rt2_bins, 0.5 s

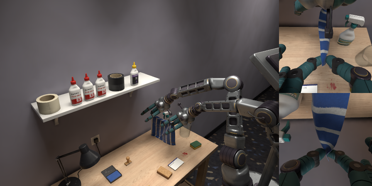R -12 -969 1179, 3 -62 -78, 100 1 4, 0, tips 0 -15 233, 37 124 232, 0 12 236, -37 124 233. L -9 -718 1185, -1 -66 -75, -100 1 1, 0, tips 0 15 233, 37 -125 232, 0 -11 236, -37 -124 232. Camera 1111 103 2103, -60 -68 -42, -75 66 -1

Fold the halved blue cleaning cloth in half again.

0 180 127 96 140 120 130 255 128 128 128 128 128 128 128 128 128 128 128 128 179 129 95 124 121 130 255 128 128 128 128 128 128 128 128 128 128 128 128
